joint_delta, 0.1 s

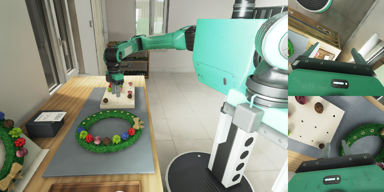R joints 74 56 -81 112 81 -90 38, 532 -274 111, 0 0 -100, -31 95 0, 39. L joints 85 82 -71 127 -82 101 -135, 417 401 253, 0 0 -100, 0 100 0, 110. Torso joints 607. Base. Camera 677 544 485, -32 -84 -43, -94 35 1

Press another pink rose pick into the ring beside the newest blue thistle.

R495544500533503506395500 B500500500
